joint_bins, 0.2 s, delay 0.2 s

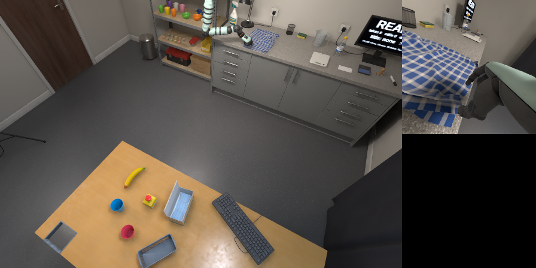R joints -21 -14 121 2 -62 23, 385 168 102, 10 29 -95, 99 1 11, 32, tips 15 14 124, 23 79 125, 5 43 74, -11 40 66, -27 38 60. Torso joints 401. Base. Camera 1042 -2018 1442, -30 51 -80, 87 50 0

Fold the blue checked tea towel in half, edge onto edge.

130 130 122 125 132 129 86 128 128 128 128 128 128 128 128 128 128 128 128 128 128 128 128 128 128 128
